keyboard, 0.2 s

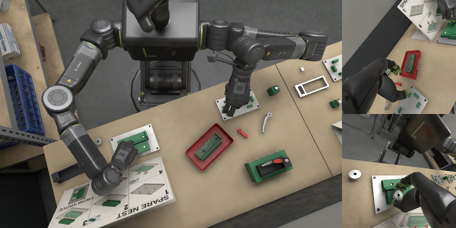R -181 951 67, 0 100 1, 34 0 94, 21, tips 15 27 125, 24 62 126, 5 64 125, -10 42 56, -22 42 51. L 205 817 241, 0 100 0, 9 0 100, 52, tips 15 -13 124, 23 -80 125, 6 -81 125, -10 -41 66, -21 -39 59. Base. Camera 1009, 0 97 23, 100 0 0

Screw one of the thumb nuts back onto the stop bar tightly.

R> f1 w1 x15 L> x1
